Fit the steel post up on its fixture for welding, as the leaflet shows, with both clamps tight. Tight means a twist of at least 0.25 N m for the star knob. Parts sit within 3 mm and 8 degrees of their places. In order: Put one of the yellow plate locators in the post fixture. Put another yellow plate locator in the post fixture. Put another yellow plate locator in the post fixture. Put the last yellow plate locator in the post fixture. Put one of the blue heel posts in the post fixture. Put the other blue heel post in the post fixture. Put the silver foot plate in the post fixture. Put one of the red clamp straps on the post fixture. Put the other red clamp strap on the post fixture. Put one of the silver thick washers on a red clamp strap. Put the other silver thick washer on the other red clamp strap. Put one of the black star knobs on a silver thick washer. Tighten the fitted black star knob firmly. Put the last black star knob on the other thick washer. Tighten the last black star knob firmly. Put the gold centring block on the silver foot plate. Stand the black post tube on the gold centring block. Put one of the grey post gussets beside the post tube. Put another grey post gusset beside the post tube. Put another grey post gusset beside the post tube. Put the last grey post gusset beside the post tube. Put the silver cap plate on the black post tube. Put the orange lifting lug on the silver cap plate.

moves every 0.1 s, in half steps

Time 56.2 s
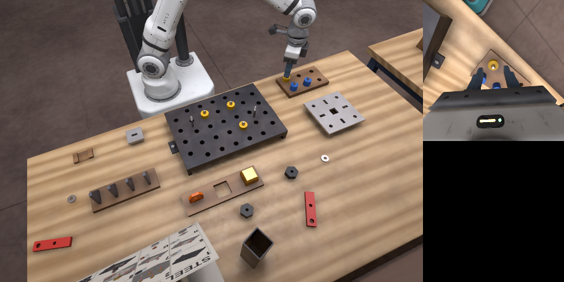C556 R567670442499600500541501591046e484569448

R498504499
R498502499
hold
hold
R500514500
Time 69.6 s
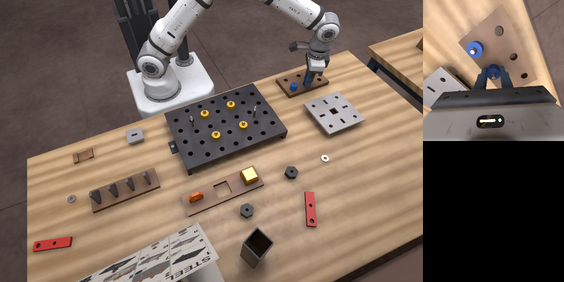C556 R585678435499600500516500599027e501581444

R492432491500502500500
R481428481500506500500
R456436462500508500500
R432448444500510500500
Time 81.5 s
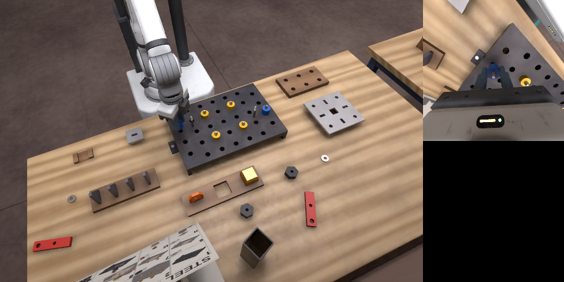C556 R466666379499600500541501591027e438557451

hold
hold
R501500498
R501504496
R501506496499500502500
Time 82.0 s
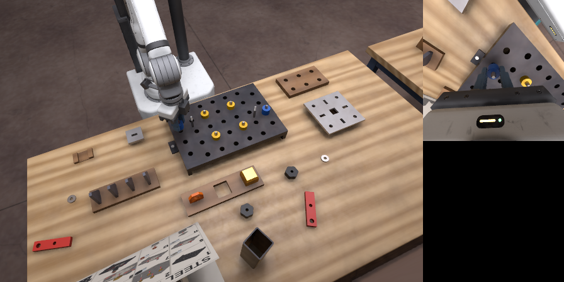C556 R466667378499600500541501591027e438557450

R501508498
R502508501
R499508502
R499508502
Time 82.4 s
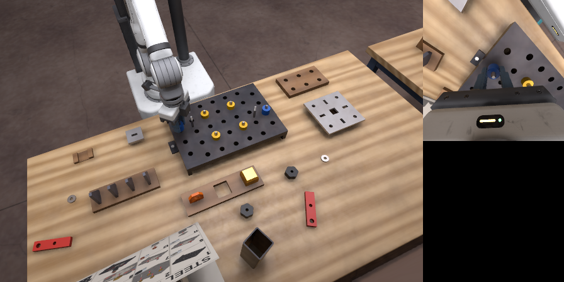C556 R466669378499600499541501591027e439557449

R500510500
R500510500
R500510500
R500508500
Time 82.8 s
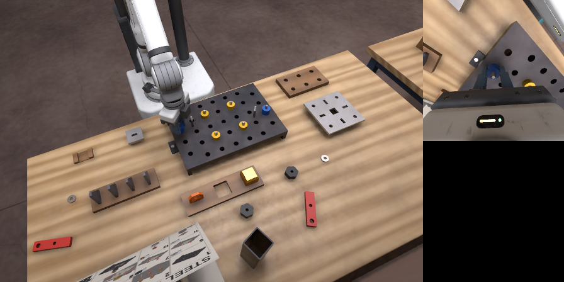C556 R466671378499600499541501591027e439557447

R500508500
R500508500
R500512500
R500514500
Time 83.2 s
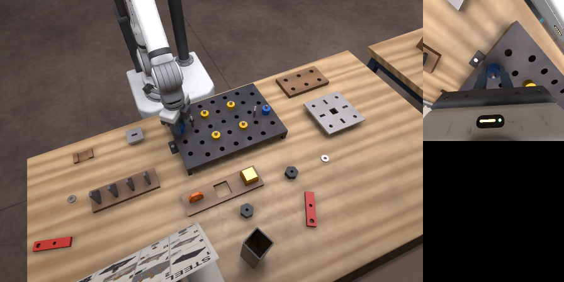C556 R466672378499600499541501591027e440557446

hold
R500514500500500500500
hold
hold
R501500498
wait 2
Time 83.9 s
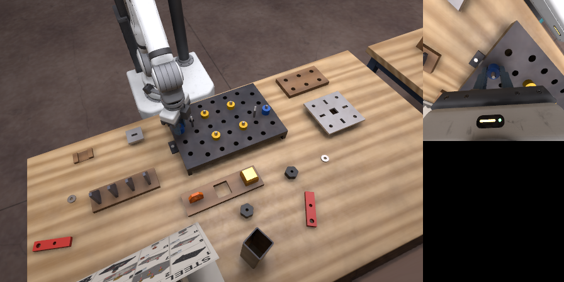C556 R466672378498600500541501591027e440557446

hold
R500500500
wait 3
R500500500500500500515
R500500500500500500512
hold
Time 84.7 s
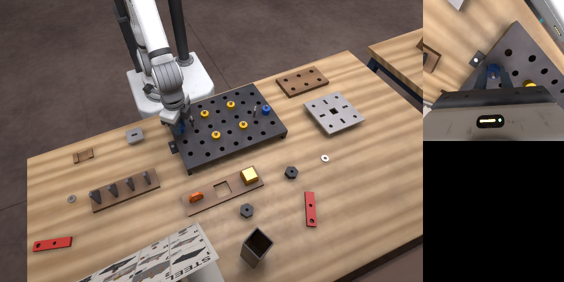C556 R466672378499600500541501591028e440557446

hold
hold
hold
R500496500
R500482500
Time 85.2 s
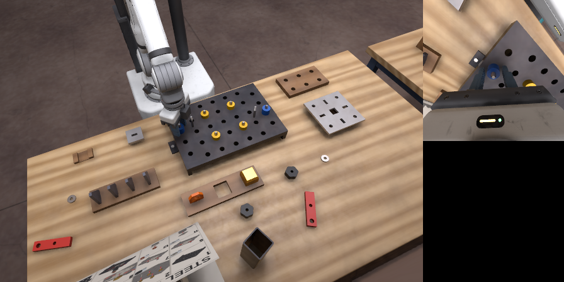C556 R466672378499600500541501591039e440557447

R500462500500500500538
R503440502500498500500
R516428505500494500500
R547434510500490500500
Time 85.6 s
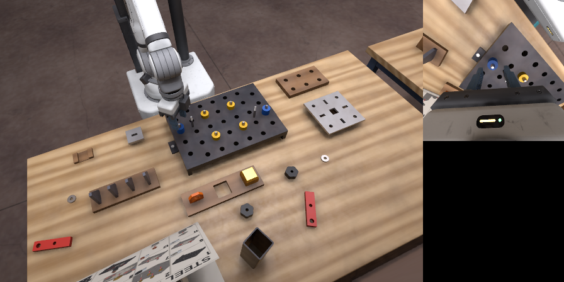C556 R467660379499600499540501592051e437557453

R578452516502488501500
R603480522502486501500
R617502527501484498500
R623510529501482498500
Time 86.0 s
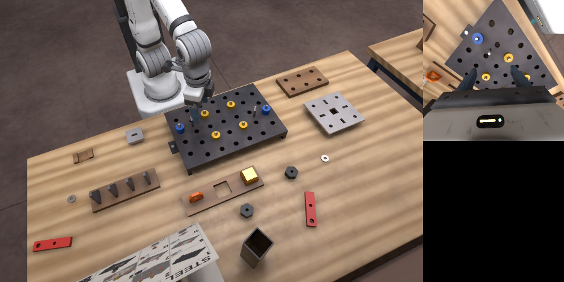C556 R488654383498600499530501595077e439557451

R624512527501480498500
R624512527501478498500
R622510531501478498500
R622510531500478497500
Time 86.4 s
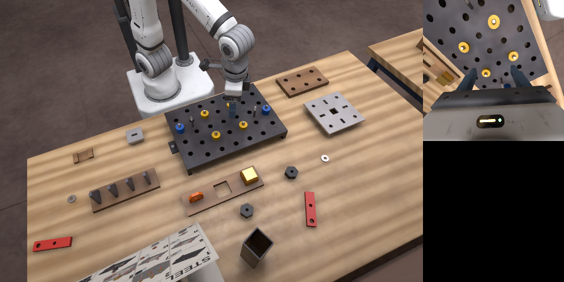C556 R513656389498600499515501599077e450558442

R625512530500478497500
R625510530501478498500
R624508527501478498500
R623508526501478498500
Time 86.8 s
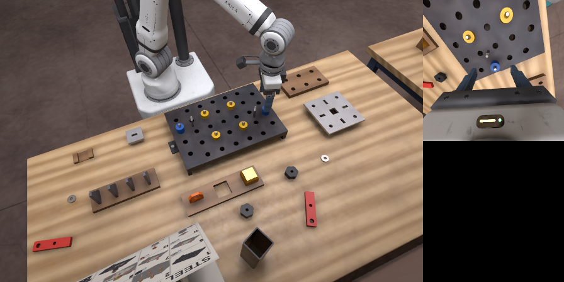C556 R540657395498600499498501600077e466563436

R623510526501478498500
R624508527501478498500
R624508527500478497500
R621512528500480497500
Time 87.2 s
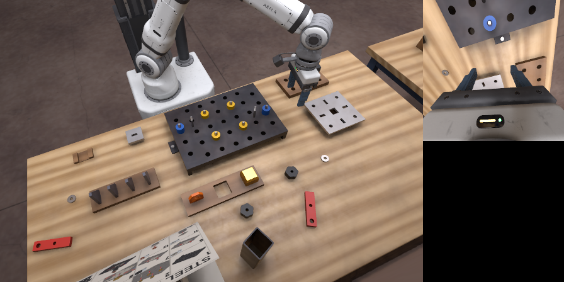C556 R566659400499600499482501598077e485571433

R619516528501482498500
R616520529500482500500
R607530527500484500500
R579554521501486498500
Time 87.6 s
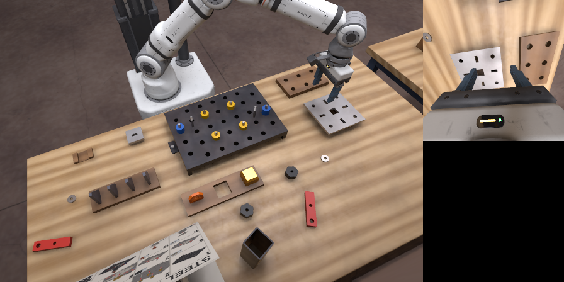C556 R590663406498600499469500595077e504585432

R546570512501490498500
R520560503500494497500
R507538498
R500520497
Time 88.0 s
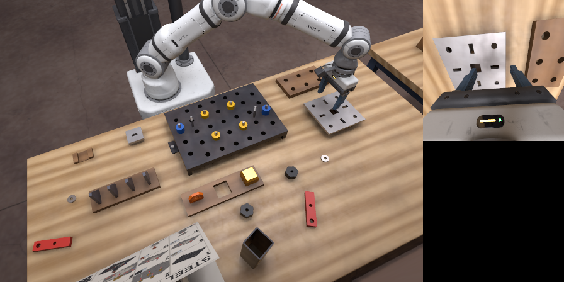C556 R596674407499600499464501593077e511592431

R500512497
R501506498
hold
R500502500
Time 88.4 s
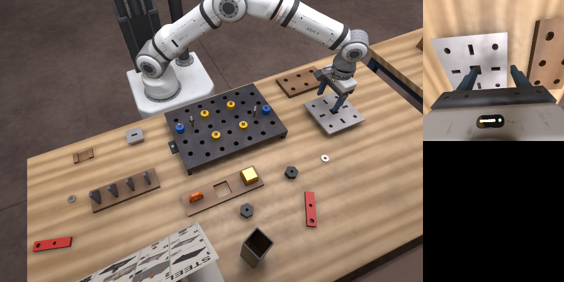C556 R596676407500600499465501594077e511593431

hold
hold
R500502500
R499508502
